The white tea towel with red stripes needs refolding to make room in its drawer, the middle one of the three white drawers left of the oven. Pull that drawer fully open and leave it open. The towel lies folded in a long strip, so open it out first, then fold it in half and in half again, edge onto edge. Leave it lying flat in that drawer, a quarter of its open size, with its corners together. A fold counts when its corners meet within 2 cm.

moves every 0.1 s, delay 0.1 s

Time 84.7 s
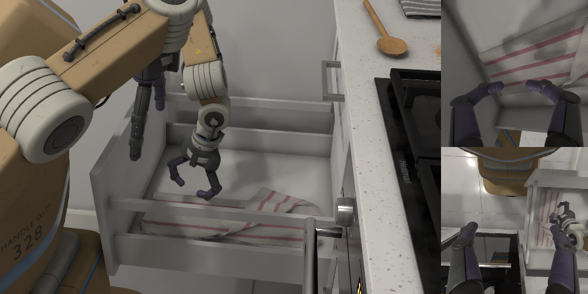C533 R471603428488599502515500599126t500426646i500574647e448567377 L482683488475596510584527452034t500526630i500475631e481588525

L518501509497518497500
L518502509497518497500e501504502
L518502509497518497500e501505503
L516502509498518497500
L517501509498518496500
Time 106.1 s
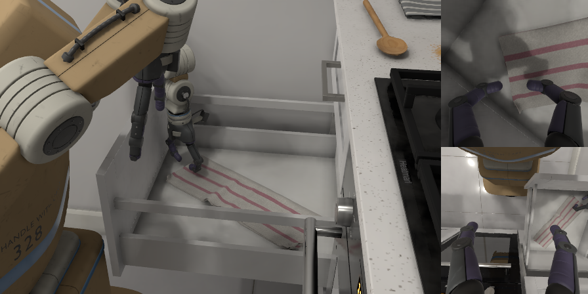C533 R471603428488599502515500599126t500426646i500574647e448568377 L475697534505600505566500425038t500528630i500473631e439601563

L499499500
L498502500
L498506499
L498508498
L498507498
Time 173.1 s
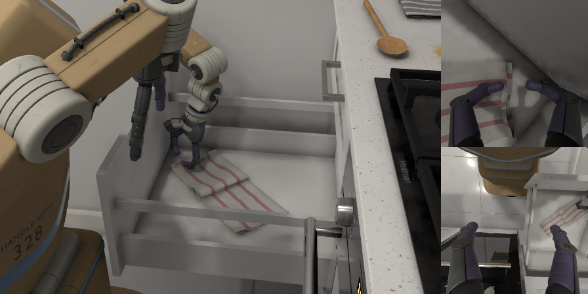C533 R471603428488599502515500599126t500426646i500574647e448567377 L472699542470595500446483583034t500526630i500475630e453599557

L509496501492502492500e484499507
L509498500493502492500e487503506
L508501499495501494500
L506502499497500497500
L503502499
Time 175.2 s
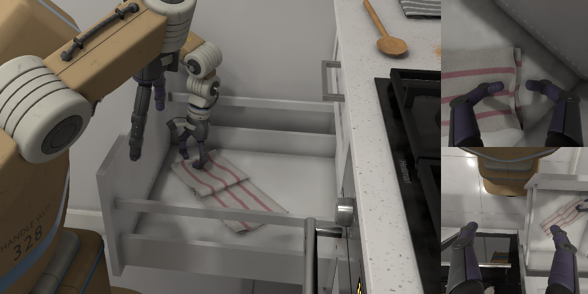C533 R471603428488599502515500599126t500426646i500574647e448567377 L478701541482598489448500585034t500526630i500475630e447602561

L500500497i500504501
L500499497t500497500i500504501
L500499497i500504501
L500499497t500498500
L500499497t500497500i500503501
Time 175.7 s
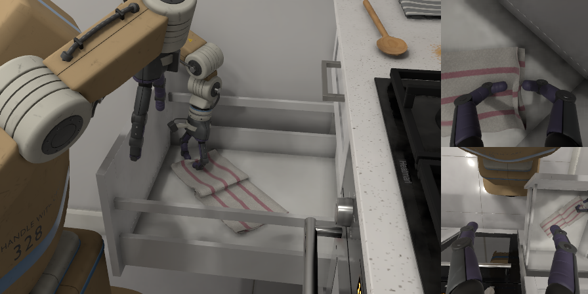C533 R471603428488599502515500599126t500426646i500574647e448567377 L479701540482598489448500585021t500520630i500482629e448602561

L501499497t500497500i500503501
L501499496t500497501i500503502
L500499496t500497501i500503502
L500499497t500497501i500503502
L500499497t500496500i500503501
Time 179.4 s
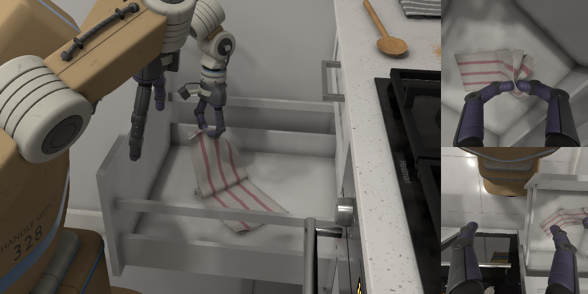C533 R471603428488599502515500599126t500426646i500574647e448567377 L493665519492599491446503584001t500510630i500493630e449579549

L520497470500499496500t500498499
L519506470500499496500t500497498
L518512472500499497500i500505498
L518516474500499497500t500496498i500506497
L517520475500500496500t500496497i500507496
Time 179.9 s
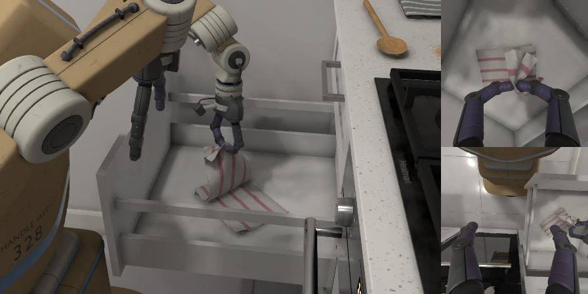C533 R471603428488599502515500599126t500426646i500574647e447567377 L503667503497600493445505584000t500510630i500493630e460576538

L514522477500500496500t500495497i500508496e525517490
L512522481500499496500e524521493
L511521485500499497500e521522495
L509520486500500497500e518519494
L508521487500500497500e517519494
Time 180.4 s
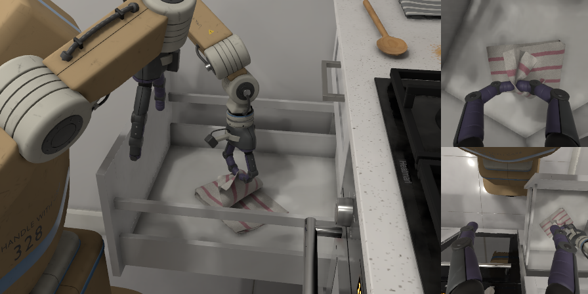C533 R471603428488599502515500599126t500426646i500574647e447567377 L511680492502600493445507583000t500510630i500494630e473583532

L507520489t500496498i500505497e516520494
L505521491500500498500t500497498i500505498
L504517493i500504498
L502510495e508512495
L500504497
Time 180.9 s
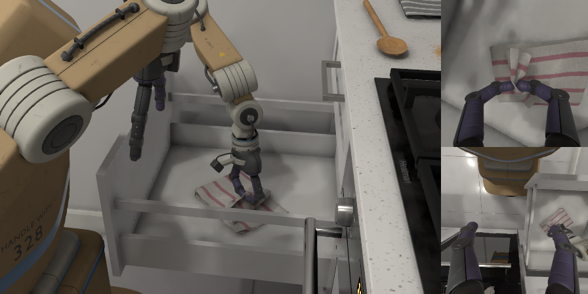C533 R471603428488599502515500599126t500426646i500574647e447567377 L515691487505600494445508583000t500510630i500494630e480592529

L500501499
hold
L499498500
hold
L500500499
L501504496499500499500
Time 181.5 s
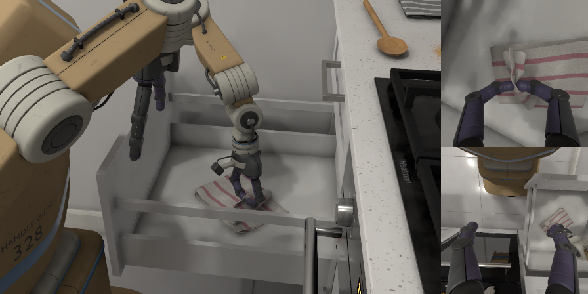C533 R471603428488599502515500599126t500426646i500574647e447567377 L515692487505600493445508583000t500510630i500493630e481594529

L501507494498500498500
L501509494497500498500
L502510495
L502510496498500499500
L501507497
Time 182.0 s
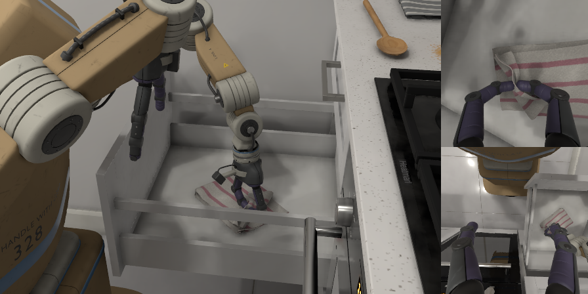C533 R471603428488599502515500599126t500426646i500574647e447567377 L516697484507599490446512583000t500510630i500493630e483597528

L500504497
L499502498
hold
hold
hold
L498496498
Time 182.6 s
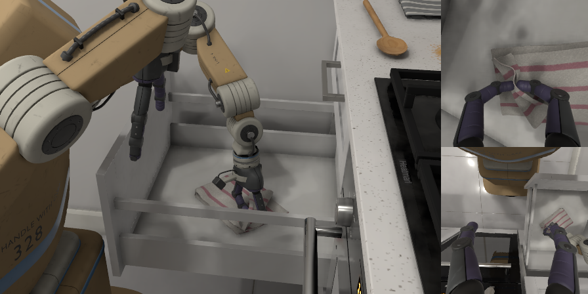C533 R471603428488599502515500599126t500426646i500574647e447567377 L516699484508599489446513583000t500510630i500493630e484599528

L496495497
L495497497
L495500498
L496500499
hold
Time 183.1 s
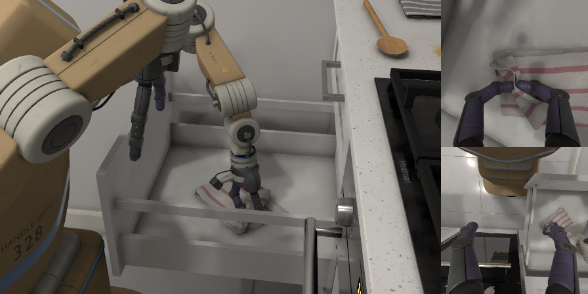C533 R471603428488599502515500599126t500426646i500574647e447567377 L515699482508599489446513583000t500510630i500493630e484598528

hold
hold
L498494501
L497488503
L496482505500501500500
L494476507
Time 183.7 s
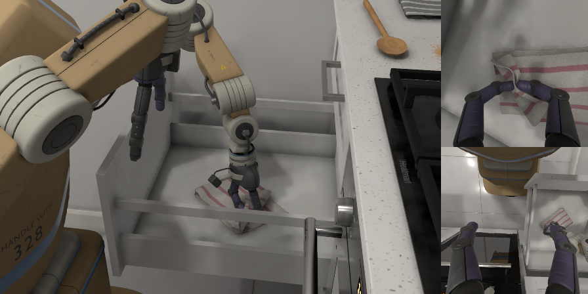C533 R471603428488599502515500599126t500426646i500574647e447567377 L514697483508599489446513583000t500510630i500493630e482597529

L492471511502501501500
L490468515503500501500
L489467517503500502500i500505498
L487467518503500503500t500496498i500506497
L486469520504500503500
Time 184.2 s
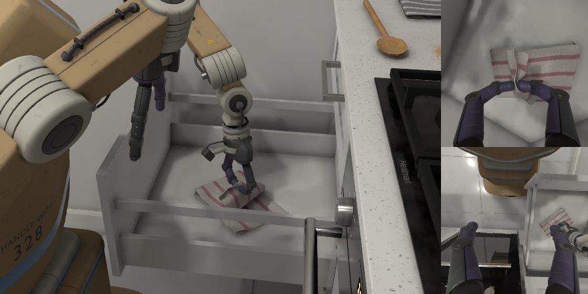C533 R471603428488599502515500599126t500426646i500574647e447567377 L510682490507599492446511584000t500510630i500494630e474588535

L484473523504500502500t500495497i500507496e483492513
L483474526504500502500t500494497i500508496
L483477526503500503500
L482481525503500502500e479488509
L482486526503500502500e476485507
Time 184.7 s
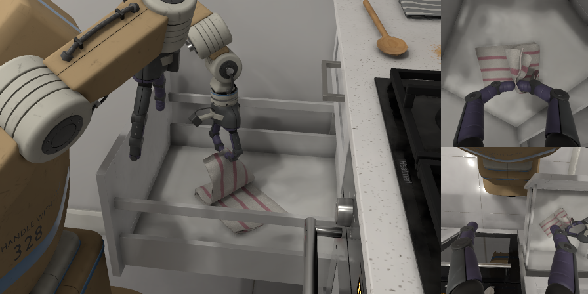C533 R471603428488599502515500599126t500426646i500574647e447567377 L501668503503600497446504584000t500510630i500494630e463583543

L482488526e476486506
L482491525502500501500t500495497i500507496e477489506
L485497521i500508496e483494505
L488504515501500501500t500496498i500506497e491502505
L492506510t500497498i500504498
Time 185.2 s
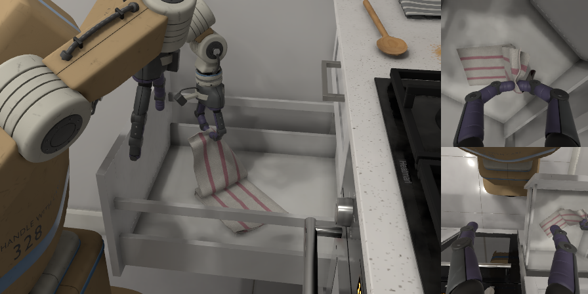C533 R471603428488599502515500599126t500426646i500574647e448567377 L492664517501600500446501584000t500510630i500493630e449578548

L495504506
L497501502
hold
hold
hold
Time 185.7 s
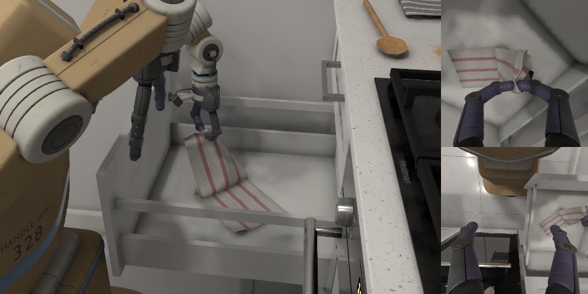C533 R471603428488599502515500599126t500426646i500574647e448567377 L490666520500600500446500584000t500510630i500493630e448580550

hold
hold
hold
hold
hold
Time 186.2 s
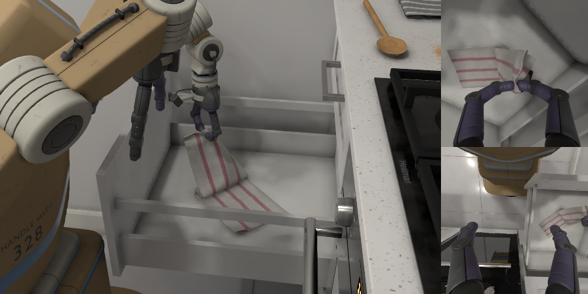C533 R471603428488599502515500599126t500426646i500574647e448567377 L490666520500600500446500584000t500510630i500493630e448580550

hold
hold
hold
L503499494
L507499487
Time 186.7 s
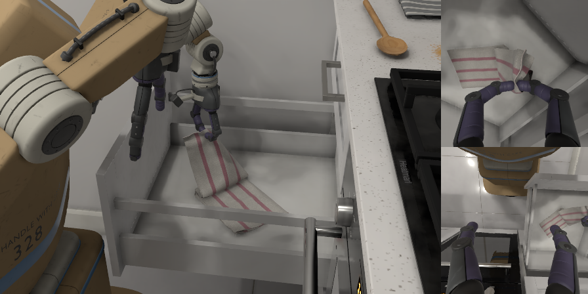C533 R471603428488599502515500599126t500426646i500574647e448567377 L490666519500600500446500584000t500510630i500493630e448580550

L510499480
L513499475499500499500
L514502473498500499500
L515506472498500498500
L515511473497500498500i500505498
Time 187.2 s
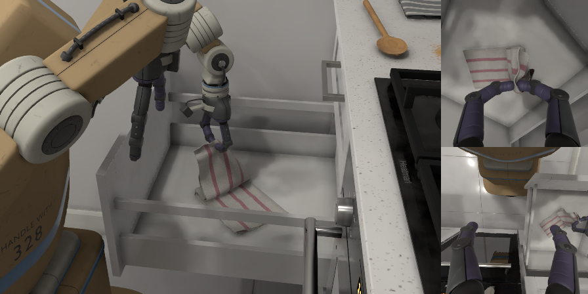C533 R471603428488599502515500599126t500426646i500574647e448567377 L497668507501600499446501584000t500510630i500493630e456576542

L515514474497500498500t500496498i500506497
L514516476497500497500t500495497i500507496
L513517477497500497500i500508496e523517492
L512519479497500498500t500494496i500508495e522519495
L510520482497500498500e520520494
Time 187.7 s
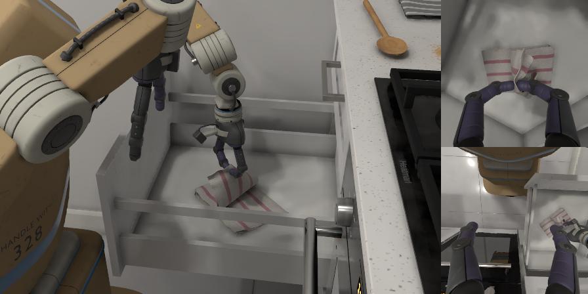C533 R471603428488599502515500599126t500426646i500574647e447567377 L506677494504600495446507584000t500510630i500494630e469580534

L509521484497500497500e518522497
L508521486497500497500e516522497
L507520489497500498500e513517495
L505518491t500495497i500507496
L503513494499500499500t500497498i500505498
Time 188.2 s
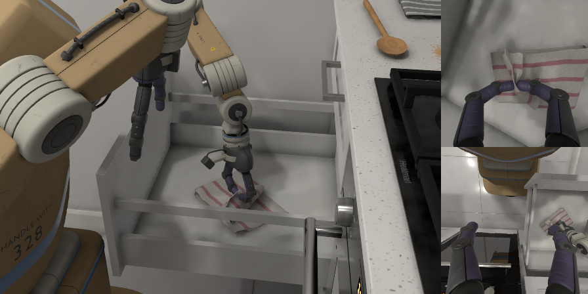C533 R471603428488599502515500599126t500426646i500574647e447567377 L511689486507599490447512584000t500510630i500494630e477589532

L502509496499500499500i500504498
L501504498
hold
hold
L500500498
L502503497499500499500e504510500
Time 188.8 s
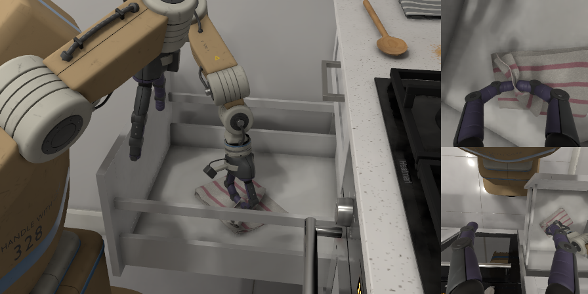C533 R471603428488599502515500599126t500426646i500574647e447567377 L512693485508599489447513584000t500510630i500493630e480592530

L503506497e505514502
L504509497499500499500e506514499
L504508497e506511496
L504507497
L503504497
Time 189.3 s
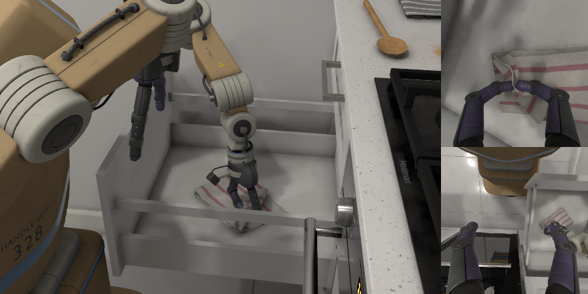C533 R471603428488599502515500599126t500426646i500574647e447567377 L514697484509599488447515583000t500510630i500493630e482597530

L502502498
hold
L500499499
hold
hold
L498494501
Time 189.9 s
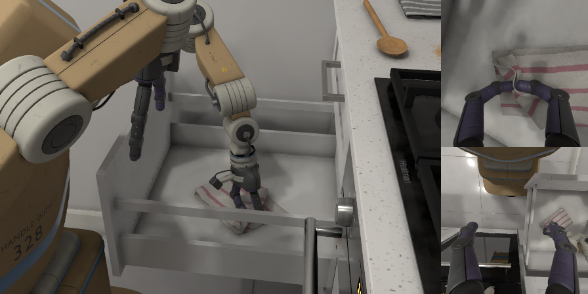C533 R471603428488599502515500599126t500426646i500574647e447567377 L515699483509599488447515583000t500510630i500493630e483598529

L497488503
L496481504
L496475506
L494469509502500501500
L493466511503500502500
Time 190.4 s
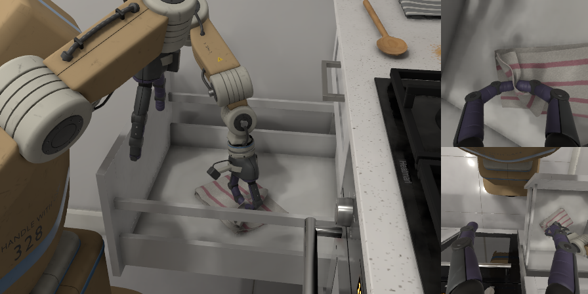C533 R471603428488599502515500599126t500426646i500574647e447567377 L514692485509599487447516583000t500510630i500493630e480594532

L491464512503500503500
L490462514504500503500t500496498i500505497
L488463517504500503500i500506497
L486465521504500503500t500495497i500507496
L484466524504500502500
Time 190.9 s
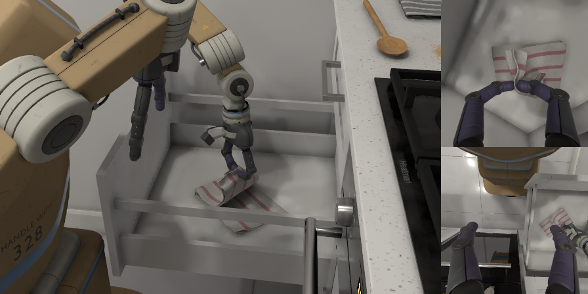C533 R471603428488599502515500599126t500426646i500574647e447567377 L509673492505600493446509584000t500510630i500493630e471584535

L482467525504500502500t500494497i500508496
L481473527503500503500
L481477528503500502500e476488509
L480480530503500502500e472484507
L479482529e471485505
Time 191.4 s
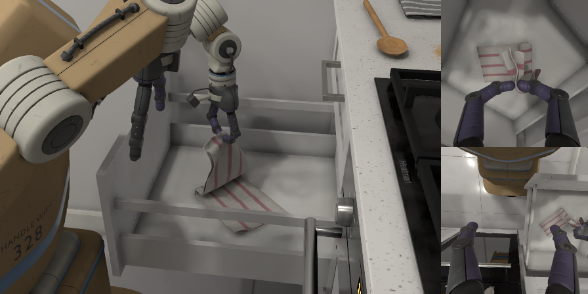C533 R471603428488599502515500599126t500426646i500574647e448567377 L500658507502600498446503584000t500510630i500493630e457577542

L480488528e473490505
L481495527502500501500e475492505
L481499526t500495497i500507496e478496506
L483501523i500508496e480499506
L487502518e485499504
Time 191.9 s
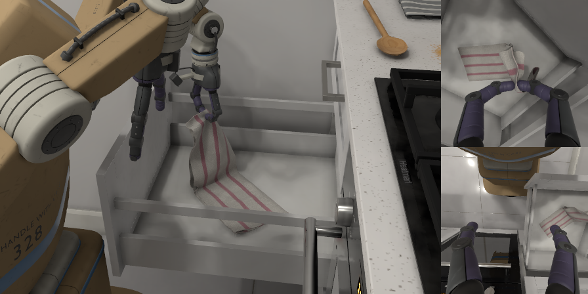C533 R471603428488599502515500599126t500426646i500574647e448567377 L490654522501600500446500584000t500510630i500493630e441572547

L490501512t500496497i500507496e491498501
L494499506t500497498i500504498
hold
hold
hold
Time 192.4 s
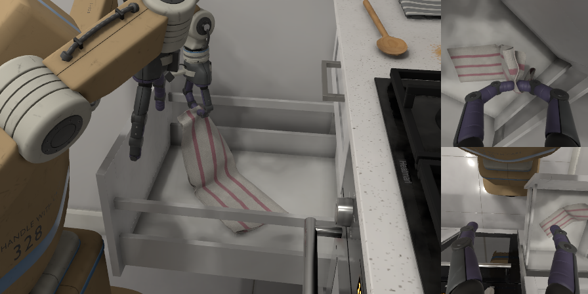C533 R471603428488599502515500599126t500426646i500574647e448567377 L485655528500600501446500584000t500510630i500493630e435572549

hold
hold
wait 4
L497502502
L494507505
L491511508e496507507
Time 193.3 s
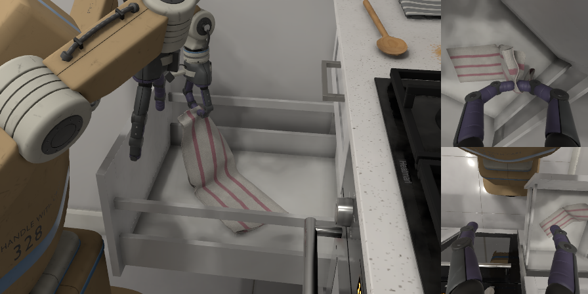C533 R471603428488599502515500599126t500426646i500574647e448567377 L485655528500600501446499584000t500510630i500493630e435572549

L491514509e496507506
L496514502e503507505
L502513493e512505502
L508508484500500500500e520498494
L513503478
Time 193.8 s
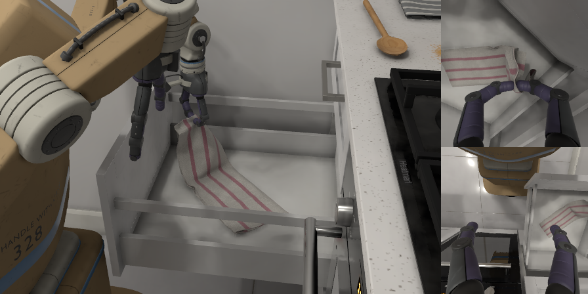C533 R471603428488599502515500599126t500426646i500574647e448567377 L483663530500600501446499584000t500510630i500493630e435576552

L516499474i500505498
L516498473i500505497
L517500472i500505498
L517502472499500499500i500505497
L518503472t500496498i500506497e526502485
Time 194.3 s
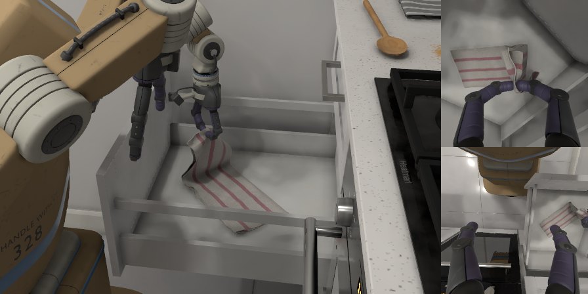C533 R471603428488599502515500599126t500426646i500574647e447567377 L492665517500600501446499584000t500510630i500493630e448572543

L518504472498500498500t500495497i500507496e527508489
L517508473497500498500t500496497i500506497e526512492
L516512474497500498500t500497498i500504498e526515493
L516515475497500498500e526517493
L515516476497500497500i500505498e523514491
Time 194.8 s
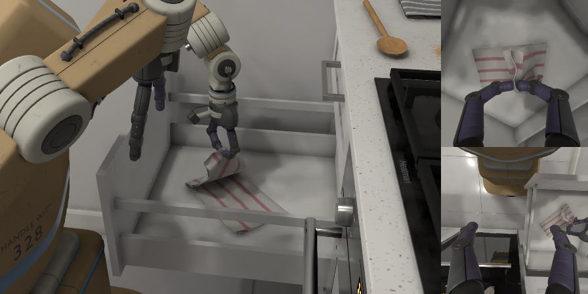C533 R471603428488599502515500599126t500426646i500574647e447567377 L502669502502600498446502584000t500510630i500493630e462575536

L514517478497500497500t500496498i500506497e522518493
L513518480497500497500t500495497e521519494
L511518483497500498500i500507496e518517494
L510519484497500498500e517519495
L508520486497500498500e515521498
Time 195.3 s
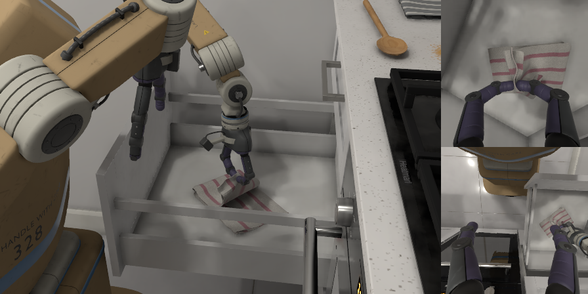C533 R471603428488599502515500599126t500426646i500574647e447567377 L510680491505600493446509584000t500510630i500493630e473584532

L507519488497500497500e512518497
L506517490497500497500t500497498i500504498e510515496
L505515492
L503511494499500499500
L502507496499500499500
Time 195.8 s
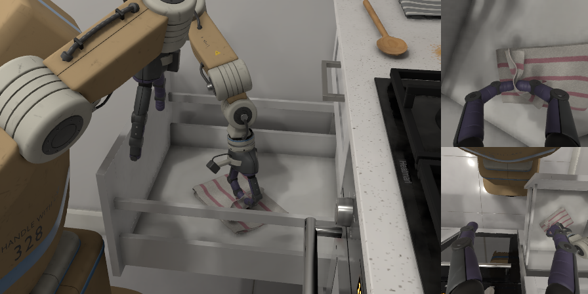C533 R471603428488599502515500599126t500426646i500574647e447567377 L514690484508599489447514583000t500510630i500493630e480592530

L501503498
hold
L499498499
hold
hold
L500501499
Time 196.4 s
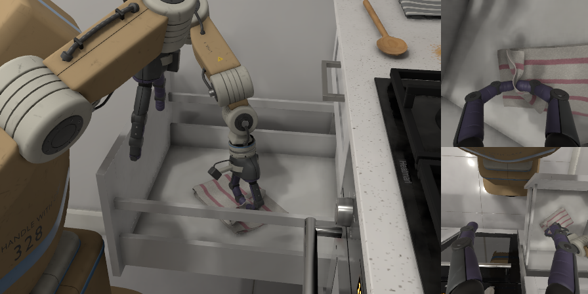C533 R471603428488599502515500599126t500426646i500574647e447567377 L515693483509599488447515583000t500510630i500493630e481593529

L501504497499500500500
L502506496499500499500
L503507495499500499500
L503508496
L503507496
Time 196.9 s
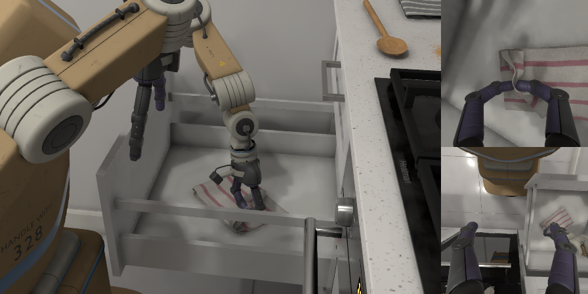C533 R471603428488599502515500599126t500426646i500574647e447567377 L516696482510599487447517583000t500510630i500493630e482595528

L502505497
L501502498500500499500
L500500499
L500499499
hold
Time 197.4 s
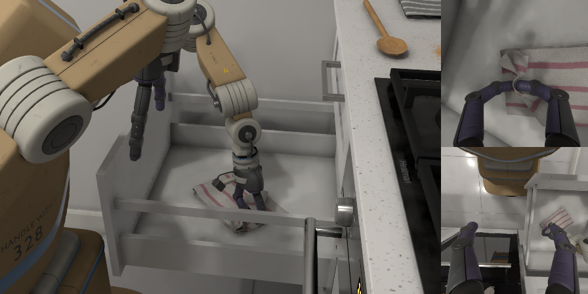C533 R471603428488599502515500599126t500426646i500574647e447567377 L517699481510599486447517583000t500510630i500493630e484597527

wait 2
Lt500499499i500502499
Lt500505500i500494500
Lt500510500i500487500
Lt500511500i500486500
hold
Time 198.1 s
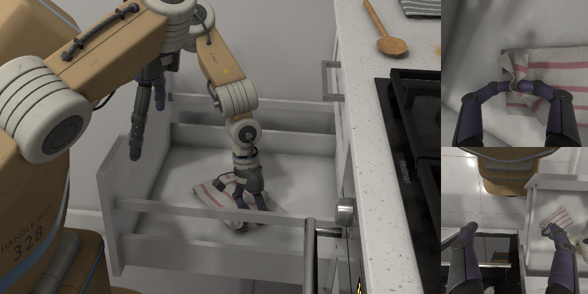C533 R471603428488599502515500599126t500426646i500574647e447567377 L517699481510598486447517583013t500517630i500486630e484597527

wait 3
Lt500499500
hold
hold
L500498498
L501498497
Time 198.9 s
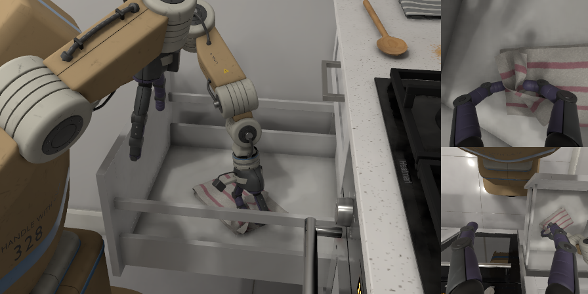C533 R471603428488599502515500599126t500426646i500574647e447567377 L517699480510598486447517583026t500521630i500479631e484597527

L501499497e503506498
L501499497e503509500
L501498497e503508498
L502498495e503504497
L503498494e504503494
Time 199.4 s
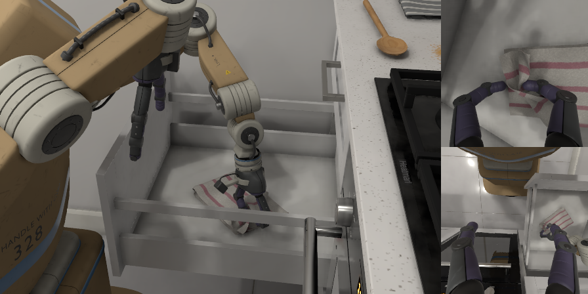C533 R471603428488599502515500599126t500426646i500574647e447567377 L518699479510599486447517583026t500521630i500479631e485599527

L504498493
L504498492
L504500491
L505498491
L505498491
